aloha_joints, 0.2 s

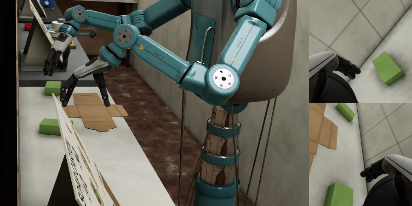R joints 47 32 -32 76 63 -67 -43, 588 -237 88, 14 -6 -99, 56 83 3, 96, tips 15 -12 123, 21 106 124, 4 106 125. L joints 37 31 -24 101 32 -81 16, 547 239 118, -1 0 -100, -98 20 1, 96, tips 15 12 123, 21 -106 124, 4 -106 125. Torso joints 369. Camera 749 1558 549, -28 -91 -30, -96 27 8
[0.650, 0.536, -0.423, 1.757, 0.565, -1.418, 0.280, 1.00, 0.015, 0.012, 0.123, 0.021, -0.106, 0.124, 0.004, -0.106, 0.125, 0.823, 0.561, -0.551, 1.328, 1.106, -1.167, -0.748, 1.00, 0.015, -0.012, 0.123, 0.021, 0.106, 0.124, 0.004, 0.106, 0.125, 0.369]

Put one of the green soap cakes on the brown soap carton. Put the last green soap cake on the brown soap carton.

[0.749, 0.412, -0.498, 1.544, 0.522, -1.329, 0.231, 1.00, 0.015, 0.012, 0.123, 0.021, -0.106, 0.124, 0.004, -0.106, 0.125, 0.869, 0.527, -0.567, 1.186, 1.190, -1.179, -0.975, 1.00, 0.015, -0.012, 0.123, 0.021, 0.106, 0.124, 0.004, 0.106, 0.125, 0.369]
